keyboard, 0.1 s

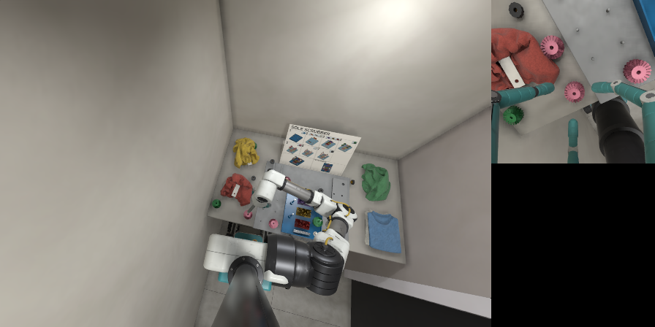R 50 1089 227, -10 99 2, 28 5 -96, 63, tips 0 -38 200, 33 18 200, -33 19 200. Base. Camera 2031, 0 92 40, 100 0 0

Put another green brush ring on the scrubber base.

> a19 f1 w4 x1
